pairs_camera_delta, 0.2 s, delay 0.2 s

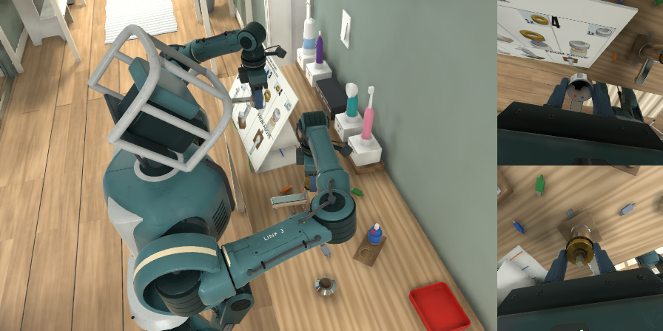R 180 41 1227, 9 69 72, -7 73 -68, 48. L 25 -196 1307, 8 69 72, 22 69 -69, 44. Base. Camera 1062, -9 -70 -71

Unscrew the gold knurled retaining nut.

R: position x=+0 y=-1 z=-1 rotation rx=-5.0 ry=-36.4 rz=-37.4 grip=-10 | L: position x=+0 y=+0 z=+0 grip=-10 | base forward=+0 left=+0 turn_left=+0.0
